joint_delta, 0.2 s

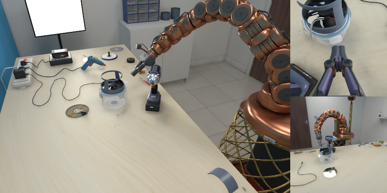R joints 43 17 19 19 -140 -14 -107, 544 -501 141, 76 3 -64, 4 -100 0, 0. Torso joints 569. Camera 870 489 674, -31 -77 -55, -93 37 1

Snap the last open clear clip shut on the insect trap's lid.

R480508499493517500504501
